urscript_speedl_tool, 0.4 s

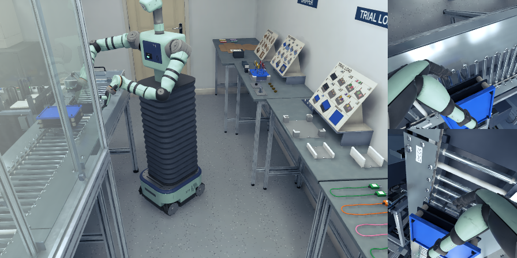R -818 686 1788, -43 2 -90, 1 100 1, 81, tips 13 -11 103, 17 90 104, 4 90 105. L -613 688 1648, -82 1 -57, -1 -100 -1, 81, tips 13 11 103, 17 -89 104, 4 -90 105. Base. Camera 877, -1 47 88, 100 3 0

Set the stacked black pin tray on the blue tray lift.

halt
